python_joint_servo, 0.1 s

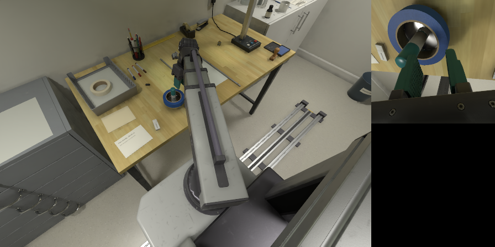R joints 32 64 64 13 -98 -31, 499 -230 116, 0 25 -97, 0 -97 -25, 35. Torso joints 573. Base. Camera 10 127 690, 42 -34 -84, -62 -78 0
arm.servo_j([0.551, 0.064, 0.064, 0.218, -1.706, -0.538])
arm.gripper.move(0.035)
torso.move(0.573)
base.move(0.000, 0.000, 0.000)

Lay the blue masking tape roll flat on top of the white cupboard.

arm.servo_j([0.549, 0.064, 0.064, 0.215, -1.704, -0.537])
torso.move(0.545)
